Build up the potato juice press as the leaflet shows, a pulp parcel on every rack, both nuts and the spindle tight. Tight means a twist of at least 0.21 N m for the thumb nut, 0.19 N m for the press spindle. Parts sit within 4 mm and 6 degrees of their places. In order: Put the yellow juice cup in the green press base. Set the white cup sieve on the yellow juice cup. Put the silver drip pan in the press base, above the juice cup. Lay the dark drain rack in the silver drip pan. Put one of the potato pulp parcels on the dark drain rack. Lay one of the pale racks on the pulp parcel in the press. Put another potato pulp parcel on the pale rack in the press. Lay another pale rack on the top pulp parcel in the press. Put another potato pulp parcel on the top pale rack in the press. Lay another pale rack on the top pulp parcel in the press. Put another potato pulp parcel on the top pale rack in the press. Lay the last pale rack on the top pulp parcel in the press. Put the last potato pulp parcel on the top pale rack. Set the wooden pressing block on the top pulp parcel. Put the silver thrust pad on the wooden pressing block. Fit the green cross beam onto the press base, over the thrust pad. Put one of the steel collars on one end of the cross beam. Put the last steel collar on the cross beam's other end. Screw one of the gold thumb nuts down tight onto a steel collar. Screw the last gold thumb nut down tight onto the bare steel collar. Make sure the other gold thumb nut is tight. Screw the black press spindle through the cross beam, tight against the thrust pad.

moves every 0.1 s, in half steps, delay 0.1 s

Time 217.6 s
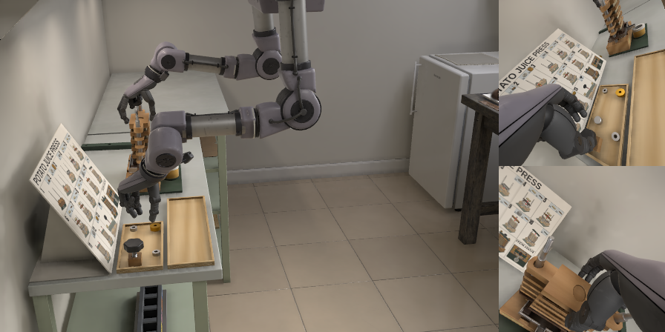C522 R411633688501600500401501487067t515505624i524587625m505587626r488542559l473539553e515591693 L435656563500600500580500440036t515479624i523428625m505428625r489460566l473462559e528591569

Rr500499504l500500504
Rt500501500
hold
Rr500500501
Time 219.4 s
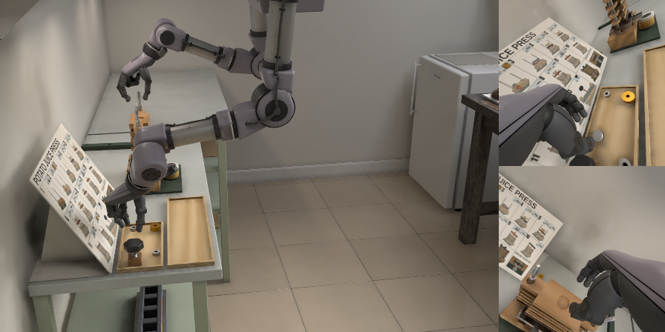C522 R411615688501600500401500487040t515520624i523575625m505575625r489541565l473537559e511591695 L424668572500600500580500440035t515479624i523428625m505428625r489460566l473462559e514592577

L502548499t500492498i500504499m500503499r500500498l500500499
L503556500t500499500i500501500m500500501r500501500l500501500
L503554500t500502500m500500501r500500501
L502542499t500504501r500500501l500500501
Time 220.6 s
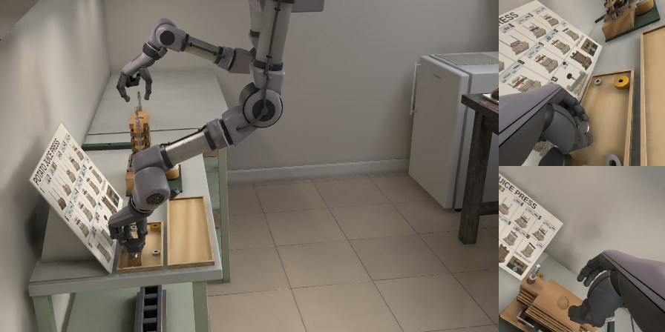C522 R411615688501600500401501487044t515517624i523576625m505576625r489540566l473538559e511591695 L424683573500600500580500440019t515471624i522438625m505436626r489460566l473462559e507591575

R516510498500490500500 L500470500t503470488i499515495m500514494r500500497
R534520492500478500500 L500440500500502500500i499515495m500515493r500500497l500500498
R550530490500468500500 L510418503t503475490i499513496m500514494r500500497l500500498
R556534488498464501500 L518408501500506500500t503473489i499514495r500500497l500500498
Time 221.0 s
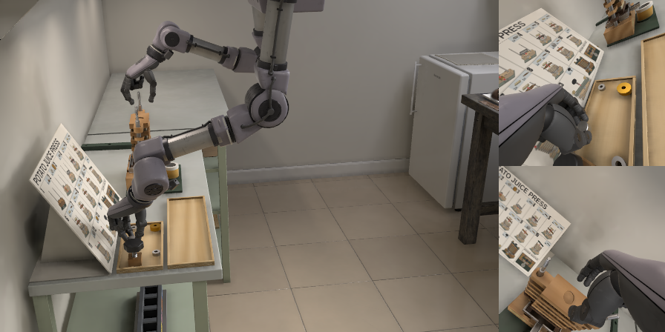C522 R416618687501600500403501477044t515517624i523576625m505576625r489540566l473538559e515590697 L424675573500600500579500439016t515469624i522439625m505436625r489460562l473462556e510592576

R560538490500462500500 L532406503502510499500t504471488m500515493r500500497l500500498
R560538487500462500500 L542410503502512499500r500499497l500499498
R558536487497462500500 L548410504500514500500l500499498
R554534489497464500500 L549412506500514500500
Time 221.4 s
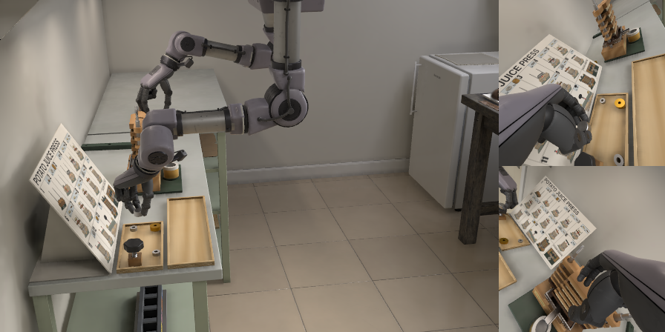C522 R428626685500600500413500451044t515517624i523576625m505576625r489540566l473538559e527586704 L431655573499600500575500434016t515468624i522438625m505436625r488459558l473462554e522592578

R545528494500472500500 L549410506502516499500r500499498l500499498
R531518494500482500500 L550414503500516497500
R514508495500490500500 L550412503500514497500
R503502500 L545420506502514499500
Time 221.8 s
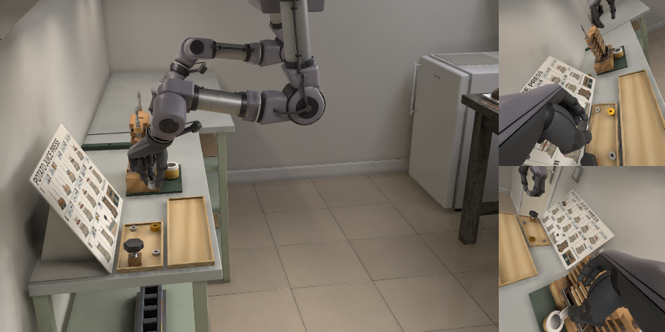C522 R436631683500600500423500436044t515517624i523576625m505576625r489540566l473538559e533583710 L442637574499600499568500426016t515468624i522438625m505436625r488458556l472461551e531591578

L536434505502512499500
L527452502502508499500
R500500500 L514476502502504499500
Lt503475490i499513495m500514494r500499500l500499499
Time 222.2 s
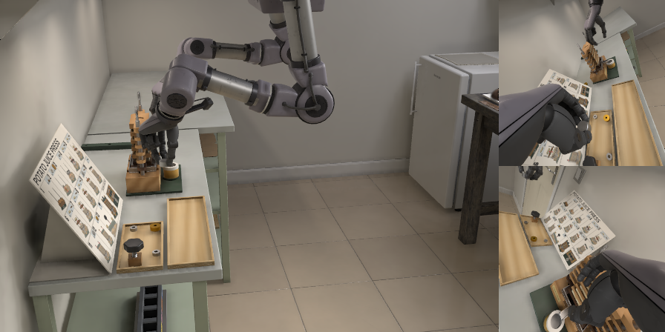C522 R436631683500600500423500436044t515517624i523576625m505576625r489540566l473538559e533582710 L449624575499600500563500422016t515468624i522438625m505436625r488458556l472461551e537590577

Lt502480493i499510496m500511495
Li499510497
B500499500
B500495500
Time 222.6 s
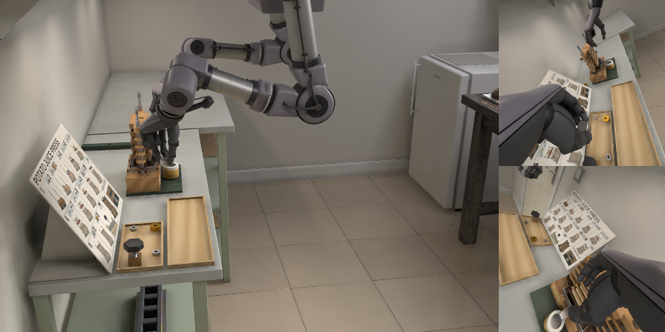C522 R437631683500600500423500436044t515517624i523576625m505576625r489540566l473538559e533582710 L449624575500600500562500422016t515469624i522438625m505436625r488457556l472460550e537590577

B500488500
B500479500
B500470499
B500462499
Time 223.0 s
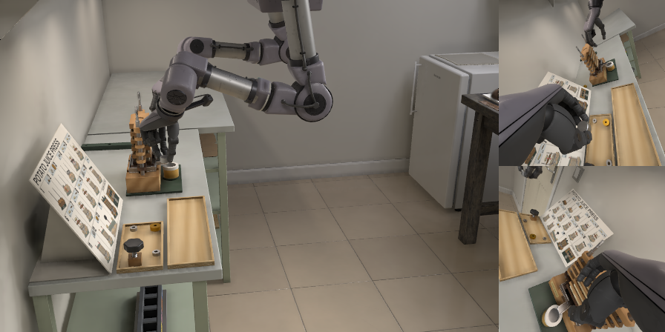C522 R436631689500600500423500436044t515517624i523576625m505576625r489540566l473538559e533583714 L448624581500600500562500422016t515469624i522438625m505436625r488457556l472460550e536590581

B500454499
B500448499
B500442499
B500436499
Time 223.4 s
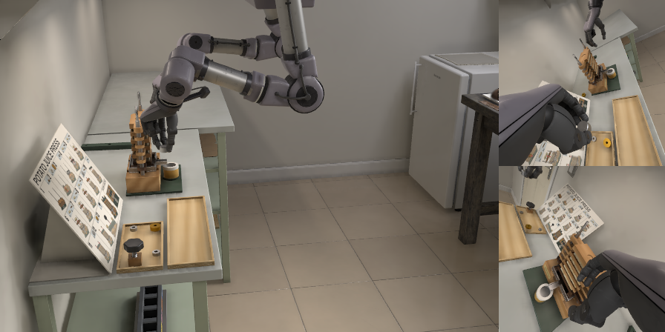C522 R433631709500600500423500436044t515517624i523576625m505576625r489540566l473538559e530583732 L445624601500600500562500421016t515469624i522438625m505436625r488457556l472460550e533590599

B501432498
B501431498
B500428498
B500427499
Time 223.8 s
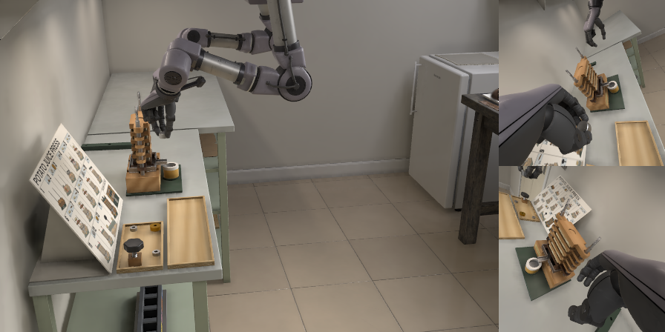C522 R429631737500600500423500437044t515517624i523576625m505576625r489540566l473538559e527582759 L440624629500600500561500421016t515469624i522438625m505436625r488457556l472460550e529590627

B500428499
B500428499
B500431498
B500434498
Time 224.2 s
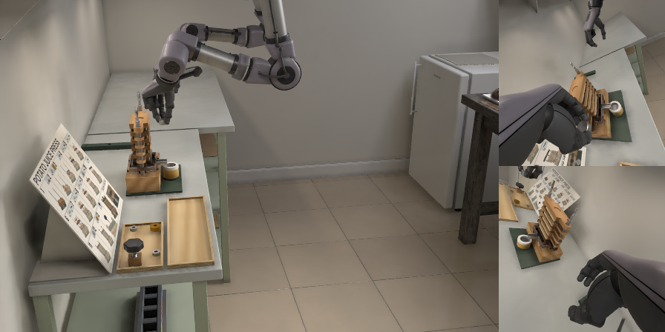C522 R425631768500600500423500437044t515517624i523576625m505576625r489540566l473538559e523582790 L436624660500600500561500421016t515469624i522438625m505436625r488457556l472460550e525590657

B500439499
B500445499
B500450499
B500458499
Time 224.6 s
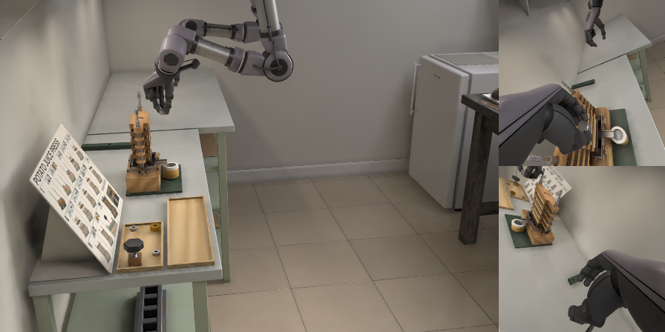C522 R422631794500600500422500437044t515517624i523576625m505576625r489540566l473538559e519582816 L433624686500600500561500421016t515469624i522438625m505436625r488457556l472460550e521590683

B500465499
B500472499
B501481500
B501490500
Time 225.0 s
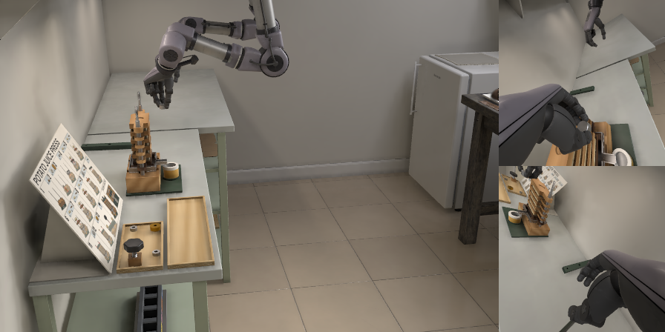C522 R420631808500600500422500437044t515517624i523576625m505576625r489540566l473538559e518582831 L431624699500600500561500421016t515469624i522438625m505436625r488457556l472460550e519590698

hold
hold
hold
hold
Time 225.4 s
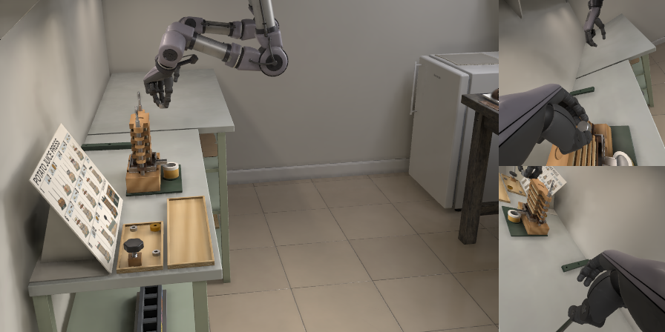C522 R420631809500600500422500437044t515517624i523576625m505576625r489540566l473538559e517582833 L430624700500600500561500421016t515469624i522438625m505436625r488457556l472460550e518590700

L496500498
L476500485
L452498469
L434498455
L428498451
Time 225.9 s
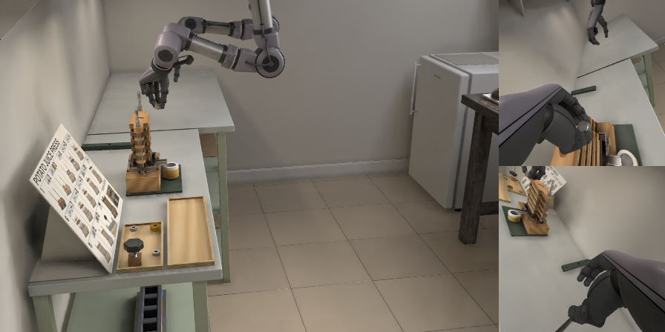C522 R420631809500600500422500437044t515517624i523576625m505576625r489540566l473538559e517582833 L425624698500600500561500420016t515469624i522438625m505436625r488457556l472460550e514591695

L439498458500498500500t503477492i499512496m500513494
L457498472t504475490i499513495m500515493
L480500487t504472489i499515495m500516493
Lt503479493i499511496m500512495
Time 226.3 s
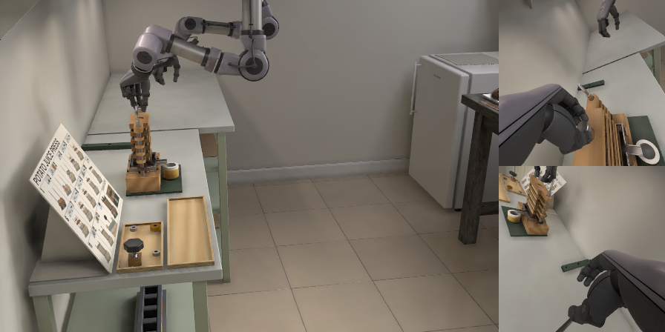C522 R420631809500600500422500437044t515517624i523576625m505576625r489540566l473538559e517582833 L413624689500600500561500421016t515469624i522439625m505436625r488457556l472460550e502591684

L500500500498500501500t502480493i499510496m500511495
hold
hold
L500516500
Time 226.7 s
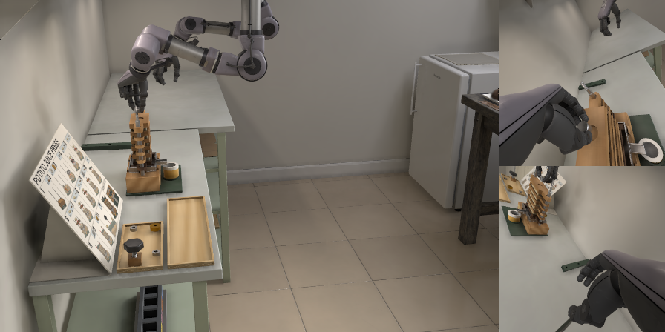C522 R420631809500600500422500437044t515517624i523576625m505576625r489540566l473538559e517582833 L412624689500600500561500421016t515469624i522439625m505437625r488457556l472460550e501591684

L502532499
L503532500
L500520500
L500510500
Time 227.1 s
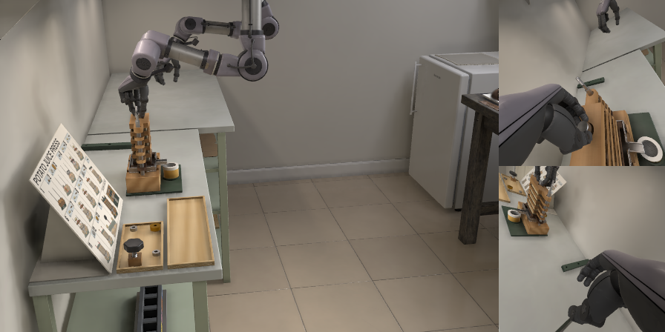C522 R420631809500600500422500437044t515517624i523576625m505576625r489540566l473538559e517582833 L412629688500600500561500421016t515469624i522439625m505437625r488457556l472460550e502591685

hold
Lt502477492i499511497m500512495
Lt502474490i499513496m500514494
Lt502479493i499510497m500511496
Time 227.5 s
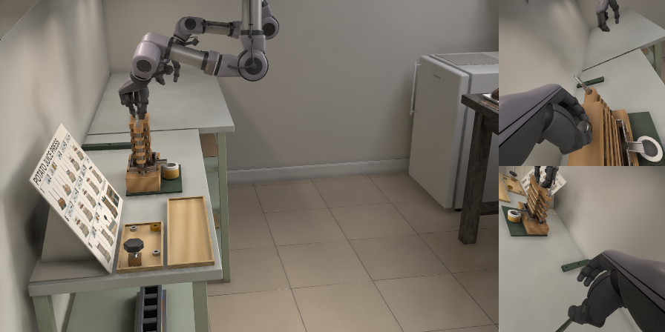C522 R420631809500600500422500437044t515517624i523576625m505576625r489540566l473538559e517582833 L412630688500600500561500421016t515469624i522438625m505437625r488457556l472460550e502591685

Lt501493498i500503499m500504499
Lt500501500i500499500m500500499
Lm500499500
Lt500501500i500499500
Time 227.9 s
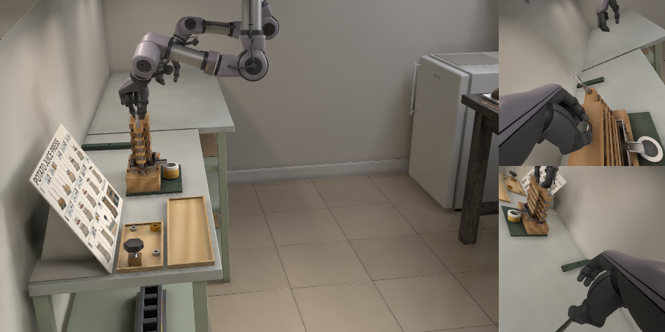C522 R420631809500600500422500437044t515517624i523576625m505576625r489540566l473538559e517582833 L412629689500600500561500421018t515470624i522438625m505436625r488457556l472460550e502591685

Li500499500m500499500
Lt500503500i500497500m500497500
Lt500506500i501493500m500494500r500501503l500501503
Lt500507500i501492500m500494500r500502506l500501504
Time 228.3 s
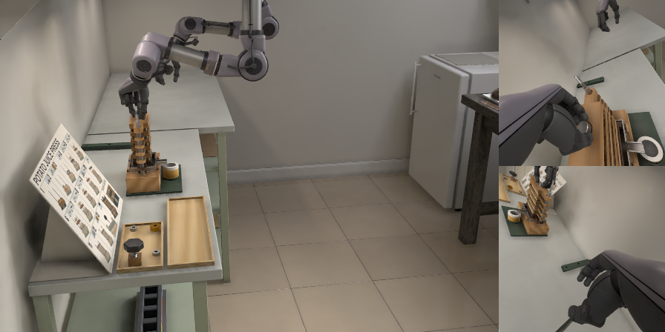C522 R420631809500600500422500437044t515517624i523576625m505576625r489540566l473538559e517582833 L412630689500600500561500421021t515471624i522436625m505434625r488457556l472460550e502591685

Lt500506500i501493500r500503507l500501504
L500498500t500505500i501495500m500496500r500501505l500501505
L500478500t499506501i501494500m500495500r500500504
L500456500t500504501i500497500m500497500l500501504
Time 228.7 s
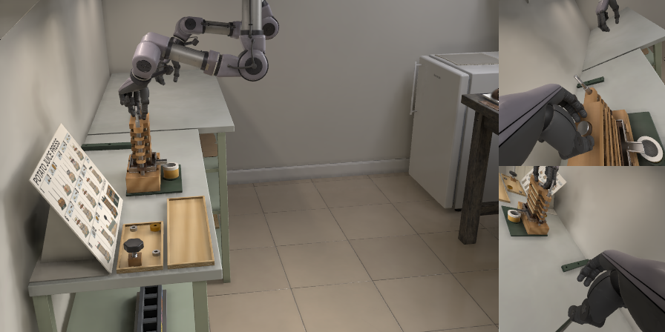C522 R420631809500600500422500437044t515517624i523576625m505576625r489540566l473538559e517582833 L412629688500600500561500421035t515478624i523428625m505428625r489460563l473461556e502591685

L500450500t500499500i500501500m500501500
L500458500i500503500m500503500r500500501
L500478500
hold
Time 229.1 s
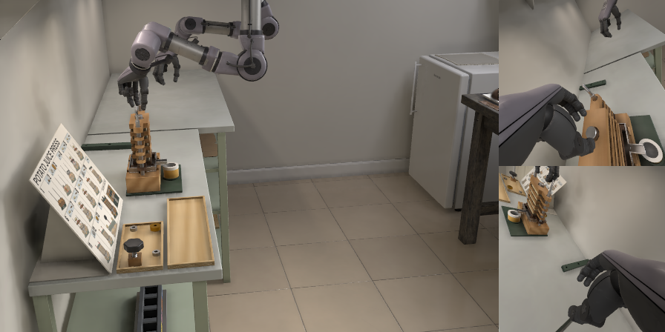C522 R420631809500600500422500437044t515517624i523576625m505576625r489540566l473538559e517582833 L412621689500600500561500421038t515480624i523427625m505426625r489460566l473462560e501591683

hold
hold
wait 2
L500500497
hold
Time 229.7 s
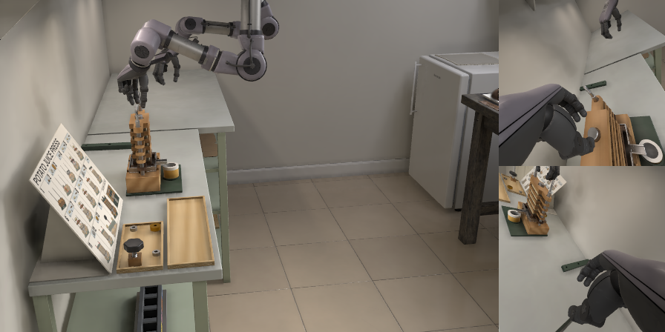C522 R420631809500600500422500437044t515517624i523576625m505576625r489540566l473538559e517582833 L412620688500600500561500421037t515479624i523427625m505428625r489460566l473462560e501591683

hold
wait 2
Lt500503501i501495502m500504498
Lt499513502i501485503m500517487
Lt500524501i503475501m500528467
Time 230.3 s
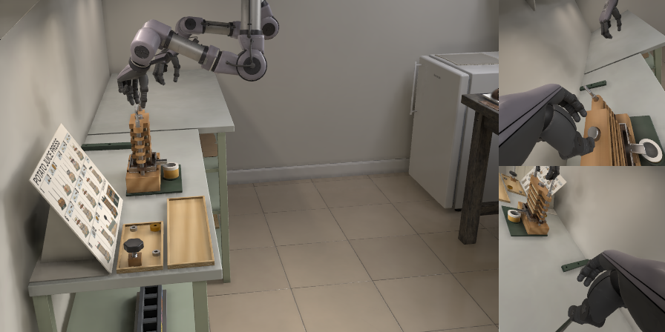C522 R420631809500600500422500437044t515517624i523576625m505576625r489540566l473538559e517582833 L412620688500600500561500421037t515480624i523426626m505429625r489460566l473462560e501591682

Lt500527498i502475498m500522459
Lt501519497m500509467
Lm500502486
Lt500504499m500500494
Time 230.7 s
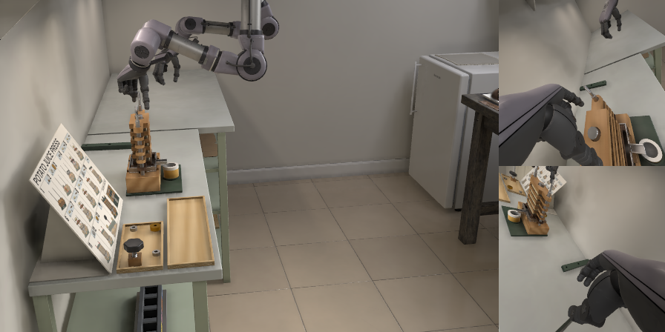C522 R420631809500600500422500437044t515517624i523576625m505576625r489540566l473538559e517582833 L412620688500600500561500421066t515508624i526397625m505457581r489460566l473462560e501591683

Li500499500m500500497
R498504501500498500500 L500496500t500499500i500505501
R492526513500488500500 L500472500t500495501i499510501
R484552525500478500500 L500450500t500492501i499511500
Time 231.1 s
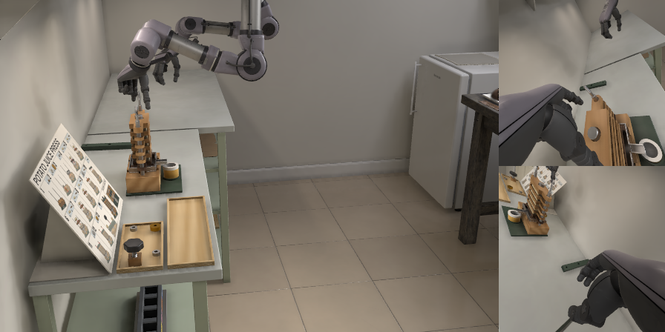C522 R420631809500600500422500437044t515517624i523576625m505576625r489540566l473538559e517582833 L412619688500600500561500421070t515512623i526397625m505457575r489460566l473462560e501591682

R476572538500470500500 L498444501t500490501i499510499
R472582543500466500500 L498456501t499490500i499510494
R472584546500462500500 L500476500t500490495i500510490
R472584543498462501500 Lt500489490i499509487
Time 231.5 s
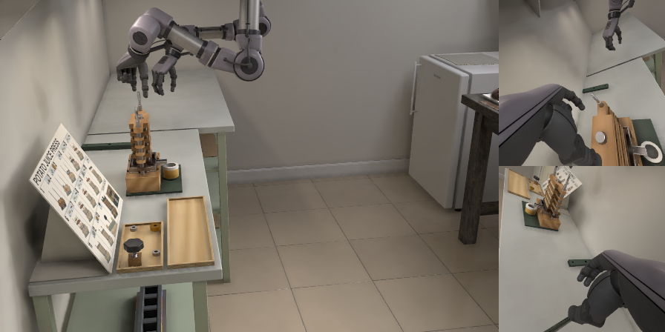C522 R415645816500600500437501423044t515517624i523576625m505576625r489540566l473538559e507582843 L412609688499600500561500421050t515500624i524413624m505457574r489460566l473462560e499590680

R472586543498462501500 L500498500t500490486i499509490
R474584542500464500500 Lt500490489i499509495
R476566535500470500500 Lt500490494i499509499
R484548525500480500500 Lt500490498i500503500
